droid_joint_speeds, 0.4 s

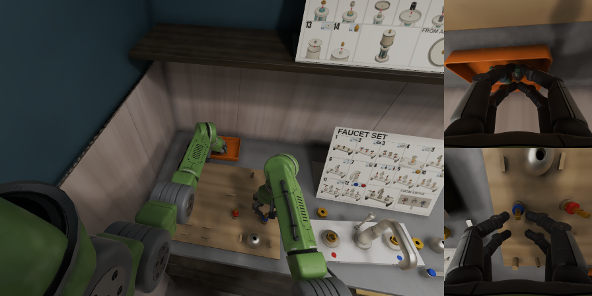R joints -25 -5 55 51 45 -126 -30, 487 -10 873, 0 0 -100, -16 99 0, 25, tips 18 -21 147, 18 20 147, -18 20 146, -18 -21 147. L joints 8 27 21 39 164 66 68, 729 278 838, 50 4 -87, -8 100 0, 4, tips 18 9 146, 18 -11 147, -18 -6 146, -18 5 146. Torso joints 762. Base. Head 20 49. Camera 108 27 1606, 62 22 -75, 34 -94 0

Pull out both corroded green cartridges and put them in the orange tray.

[0.00, 0.00, 0.00, 0.00, 0.00, 0.00, 0.00, 0.90, 0.000, 0.020, 0.000, 0.000, -0.018, 0.000, 0.000, -0.014, 0.001, 0.000, 0.013, 0.000, 0.00, 0.00, 0.00, 0.00, 0.00, 0.00, 0.00, 0.96, 0.000, 0.020, 0.008, -0.003, -0.026, 0.009, 0.000, -0.025, 0.010, 0.000, 0.024, 0.010, 0.000, 0.000, 0.000, 0.000, 0.00, 0.00]
